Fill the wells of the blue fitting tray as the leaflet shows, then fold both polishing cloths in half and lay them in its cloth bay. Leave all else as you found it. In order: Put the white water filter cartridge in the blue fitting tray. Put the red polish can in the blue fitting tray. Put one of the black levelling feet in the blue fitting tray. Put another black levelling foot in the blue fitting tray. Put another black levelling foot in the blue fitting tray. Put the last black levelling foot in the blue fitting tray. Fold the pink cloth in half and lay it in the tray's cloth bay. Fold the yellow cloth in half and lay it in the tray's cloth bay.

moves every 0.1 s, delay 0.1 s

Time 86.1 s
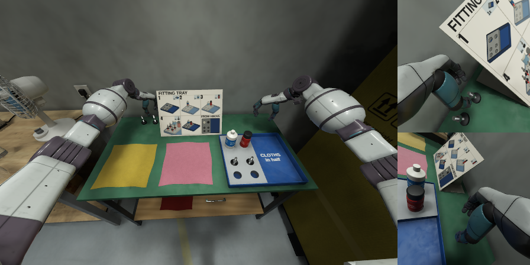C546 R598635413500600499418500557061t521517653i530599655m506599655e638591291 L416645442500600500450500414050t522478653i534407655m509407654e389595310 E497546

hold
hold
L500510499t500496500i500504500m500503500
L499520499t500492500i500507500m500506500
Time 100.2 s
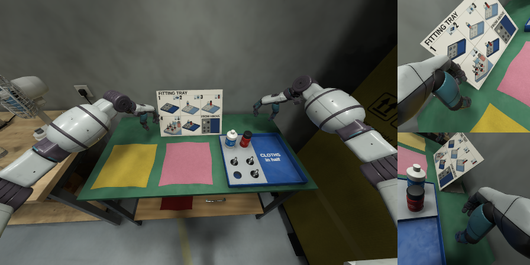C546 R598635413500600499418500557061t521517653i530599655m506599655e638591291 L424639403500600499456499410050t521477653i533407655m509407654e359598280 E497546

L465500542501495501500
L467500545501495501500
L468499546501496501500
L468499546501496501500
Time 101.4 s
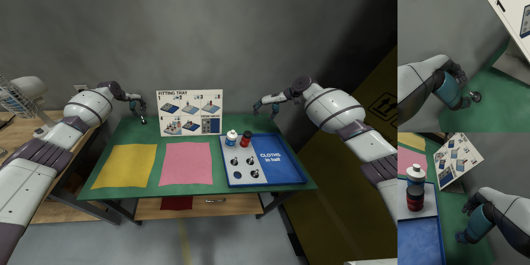C546 R598635413500600499418500557061t521517653i530599655m506599655e638591291 L394645441500600500469500405050t521477653i533407655m509407654e378591305 E497546

hold
L501511500t500496500i500504500m500503500
L502520499t500492500i500507500m500506500
L502529499t500489500i500510500m500509500
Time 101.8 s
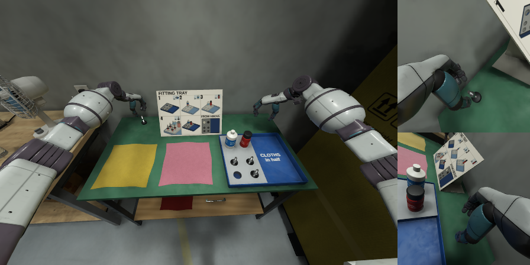C546 R598635413500600499418500557061t521517653i530599655m506599655e638591291 L394646442500600500469500405049t521476653i533408655m509407654e378592305 E497546

L501528500t500489500i500511500m500511500
L500525500t500490500i500511500m500511500
L500518500500500501500t500491500i500511500m500511500
L500508500t500491500i500506500m500510500
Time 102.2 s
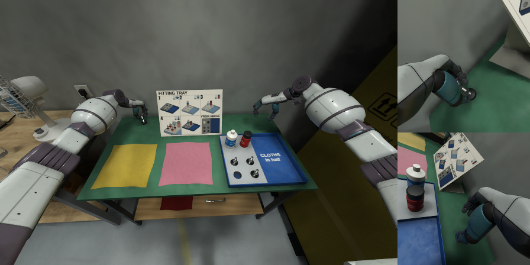C546 R598635413500600499418500557061t521517653i530599655m506599655e638591291 L395658441500600500469500405023t521463653i533421655m509419654e382596304 E497546

Lt500501500i500506500m500505500
Lt500498499i500503499m500500499
L500501500t501491497i499505498m500502498
Lt502483495i499507497m500505497
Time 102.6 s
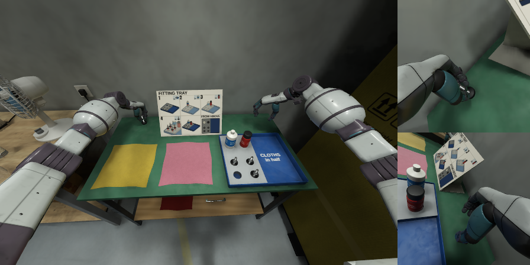C546 R598635413500600499418500557061t521517653i530599655m506599655e638591291 L394660441499600500469500405015t521462654i534427655m509426655e382597305 E497546

Lt502482494i499508497m500507497
Lt502483495
Li498509497
L500498500
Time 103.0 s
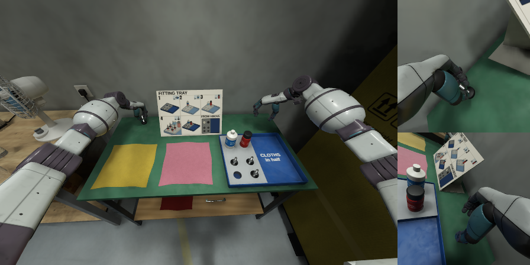C546 R598635413500600499418500557061t521517653i530599655m506599655e638591291 L394660441499600500469500405011t521458652i534427655m509426654e382597305 E497546

L500488500
L502478497500501500500
L510476482500503500500
L518482465500506500500e468505471
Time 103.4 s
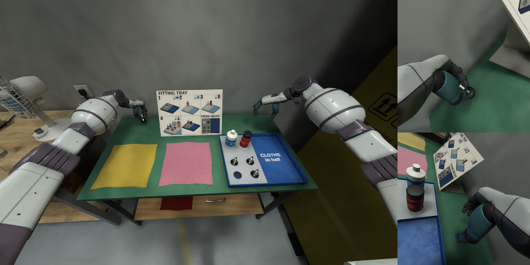C546 R598635413500600499418500557061t521517653i530599655m506599655e638591291 L395655441499600500469500405011t521458653i534427655m509426654e381596304 E497546

L524491454500507499500e466508465
L526495452500508499500e470508465
L528498452499509499500e475507467
L530499452498509499500e478505470
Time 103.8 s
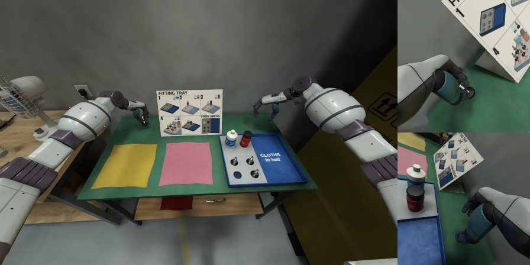C546 R598635413500600500418500557061t521517653i530599655m506599655e638591291 L404650424499600501460501408011t521458653i534427655m509426654e367598290 E497546

L533498454499508499500e481504474
L535498456499508499500e485503478
L538499459499509499500
L541498462499510499500
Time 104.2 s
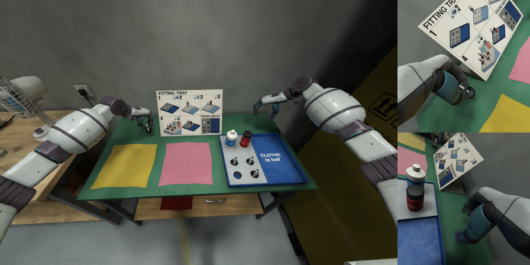C546 R598635413500600499418500557061t521517653i530599655m506599655e638591291 L417649405499600501449500414011t521458653i534427655m509426654e359600278 E497546

L544499464498509499500
L545499467498509499500
L547498469499509499500
L548497471499509499500
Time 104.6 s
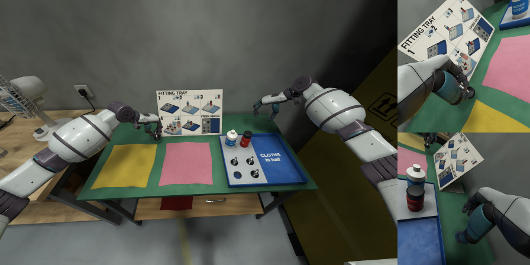C546 R598635413500600499418500557061t521517653i530599655m506599655e638591291 L435648390499600501439500421011t521458653i534427655m509426654e357602274 E497546

L549497472499509500500
L550498474499509500500
L550498475500509499500e513507510
L550498475500509499500
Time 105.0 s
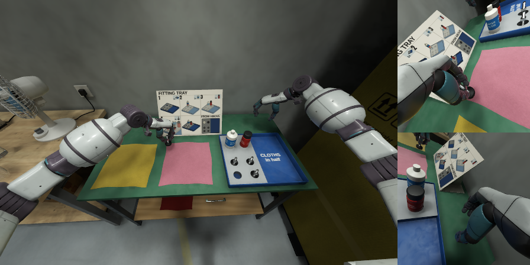C546 R598635413500600499418500557061t521517653i530599655m506599655e638591291 L455647378499600501429500430011t521458653i534427655m509426654e361606276 E497546

L549497475500509500500
L551498475499509500500
L550497476499509500500
L550497476500509499500
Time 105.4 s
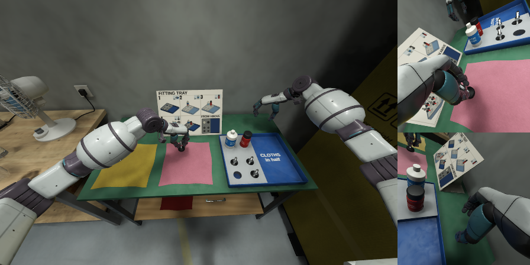C546 R598635413500600499418500557061t521517653i530599655m506599655e638591291 L476647367499600501420500439011t521458653i534427655m509426654e368610281 E497546

L550497475500509499500
L550497475499509499500
L550497475499509500500
L550497475500509500500t503485496i498510497
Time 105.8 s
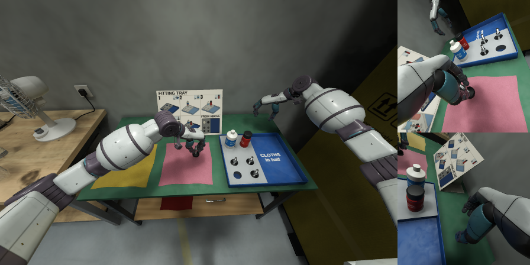C546 R598635413500600499418500557061t521517653i530599655m506599655e638591291 L497646357500600500413500450011t521458653i534427655m509426654e379615288 E497546

L550497475500509500500e531508518
L550497476500508499500e532507518
L550497475500508499500
L549498474500509500500
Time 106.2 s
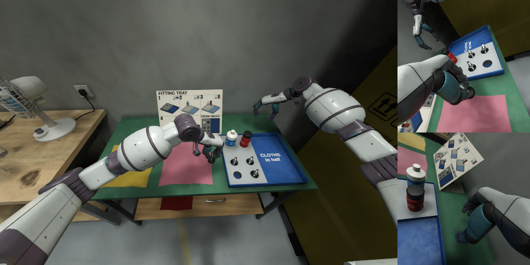C546 R598635413500600499418500557061t521517653i530599655m506599655e638591291 L518644346500600501408500462011t522458653i534427655m509427654e392618295 E497546

L549497475500509500500
L549497477500509499500
L544500479500508499500
L535505482500506500500
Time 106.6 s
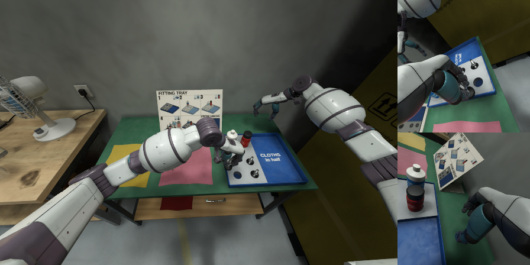C546 R598635413500600499418500557061t521517653i530599655m506599655e638591291 L538644336500600501403500474011t522458653i534427655m509427654e408621301 E497546

L521511489
L508514495500501499500
L501510499
L499504500
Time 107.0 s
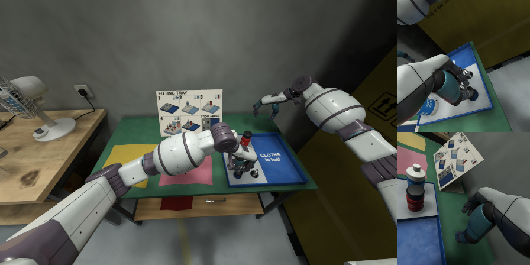C546 R598635413500600499418500557061t521517653i530599655m506599655e638591291 L548647331500600500402500479011t522458653i534427655m509427654e416624302 E497546

hold
hold
hold
L499501499
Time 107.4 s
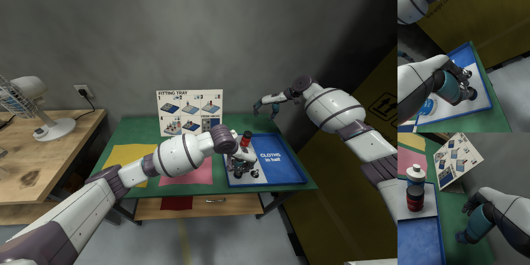C546 R598635413500600499418500557061t521517653i530599655m506599655e638591291 L549649331500600501402500479011t522458653i534427655m509427654e416624302 E497546

L498503498
L499505499
L500506500
L500506500
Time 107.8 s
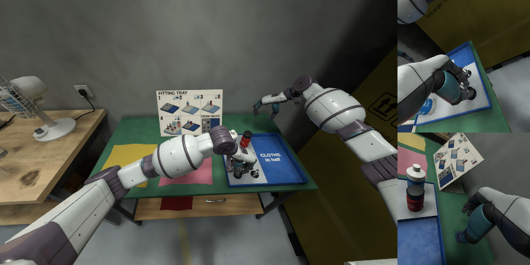C546 R598635413500600499418500557061t521517653i530599655m506599655e638591291 L548650330500600501402500479011t522458653i534427655m509427654e416625301 E497546

L500505500
L500505500
L500505500
L500505500
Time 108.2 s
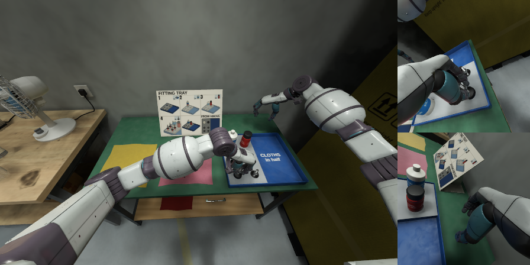C546 R598635413500600499418500557061t521517653i530599655m506599655e638591291 L548652330500600500402500479011t522458653i534427655m509427654e416626300 E497546

L500505500
L500505500
L500506500
L500506500
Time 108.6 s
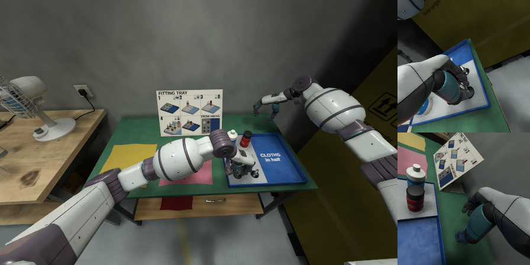C546 R598635413500600499418500557061t521517653i530599655m506599655e638591291 L548654330500600500402500479011t522458653i534427655m509427654e416627299 E497546

L499506500
L499505500
L500505500
L500505500t502484495i498511496m499506498
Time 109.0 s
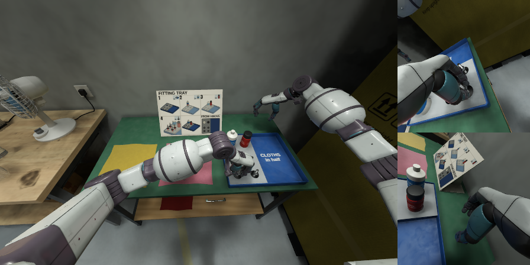C546 R598635413500600499418500557061t521517653i530599655m506599655e638591291 L548657330500600501402500479011t522458653i534427655m509427654e415627298 E497546

L500505500
hold
L500501499
hold
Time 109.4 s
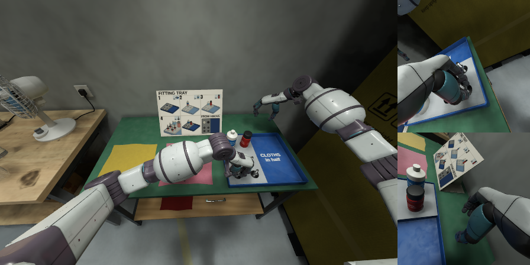C546 R598635413500600499418500557061t521517653i530599655m506599655e638591291 L548659330500600500402500479011t521458653i534427655m509427654e415628298 E497546

L500500500
R500498500 Lt502488496i498508497m500504498
R497489499 L500500500t501496499i499503499m500501499
R491480498500499500500 Lt500501500i500499500m500499500
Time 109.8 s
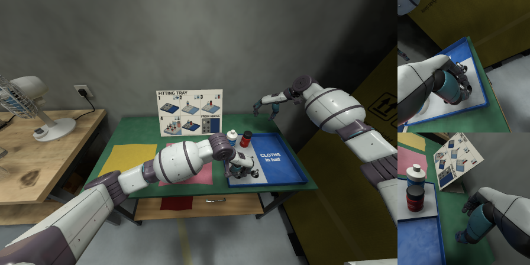C546 R598635413500600499418500557061t521517653i530599655m506599655e638591291 L548659330500600501402500479011t521458653i534427655m509427654e415628298 E497546

R474482494500496500500
R457491490499493500500e496500505 L500498500i500499500m500499500
R447497488500492500500 L500489500t500501500i500499500m500499500
R446497488500492500500 L499476501t500503500i500497500m500497500
